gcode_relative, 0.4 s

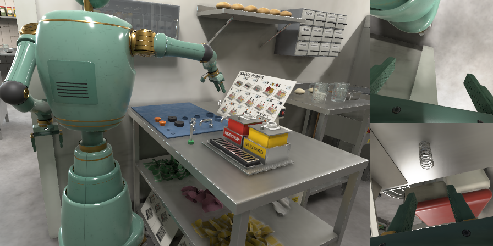R 538 -663 968, 26 -46 -85, 87 49 0, 48. L 70 263 711, 1 2 -100, -53 85 1, 110. Base. Camera -1099 -441 1271, 95 0 -32, 2 -100 5

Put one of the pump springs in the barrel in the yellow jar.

T1 G91 G1 X5.0 Y0.5 Z-27.1 A-0.2 B-0.1 C0.0 S48.3
